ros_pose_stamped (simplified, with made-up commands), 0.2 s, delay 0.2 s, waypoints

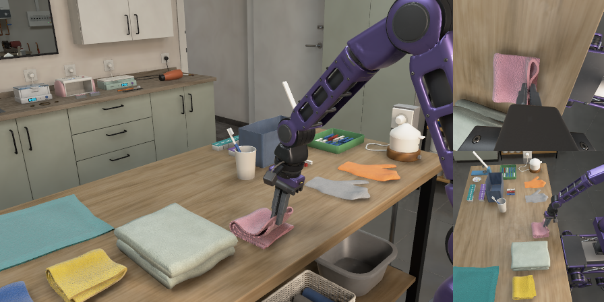R 483 -27 51, 21 2 -98, -97 -8 -21, 5. Camera -108 663 554, 70 -63 -33, -68 -74 -4
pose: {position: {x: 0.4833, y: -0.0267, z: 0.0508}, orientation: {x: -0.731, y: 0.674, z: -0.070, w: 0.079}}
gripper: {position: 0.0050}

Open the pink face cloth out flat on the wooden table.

pose: {position: {x: 0.4869, y: -0.0264, z: 0.0589}, orientation: {x: -0.733, y: 0.676, z: -0.050, w: 0.052}}
gripper: {position: 0.0000}
